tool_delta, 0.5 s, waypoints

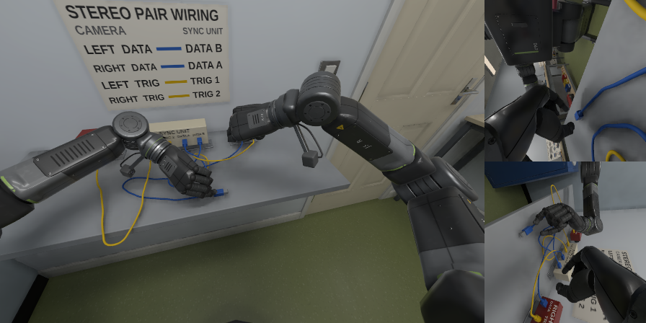R 3 263 399, -17 71 68, -97 0 -25, 10, tips 15 29 124, 15 65 125, 6 44 74, -10 40 66, -22 39 60. L -76 354 308, 71 64 30, -39 0 92, 13, tips 15 -27 124, 15 -67 126, 6 -44 74, -10 -41 66, -21 -39 60. Base. Camera 396, 2 66 76, 100 -2 0

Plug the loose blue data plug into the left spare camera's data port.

R500500500500500500499t500500500i500500500m500500500r500500500l500500500 L517497531499500500501t500500500i500501500m500500500r500500499l500500500 B500500500
